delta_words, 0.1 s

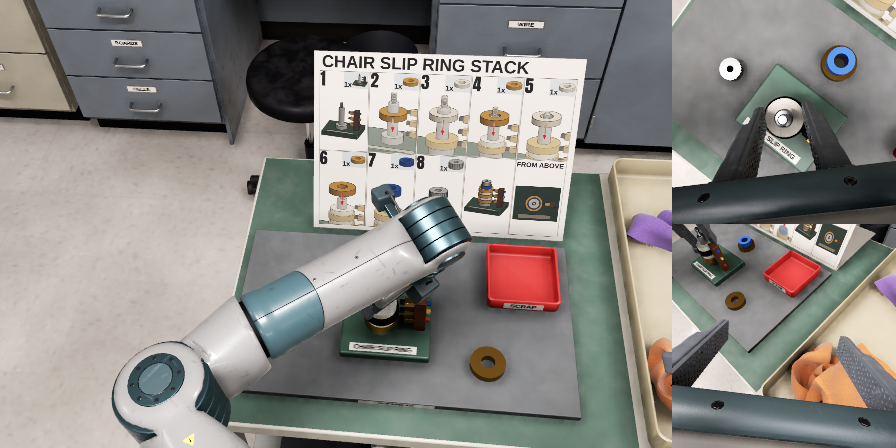R 418 822 458, -52 67 53, 82 23 52, 128. L 22 919 595, -22 94 27, 78 0 63, 43. Camera 1013, -4 78 63, 100 5 0

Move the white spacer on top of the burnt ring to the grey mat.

R right 0 tipaway 0 L right 1 up 27 near 1 tipaway 0 close 10
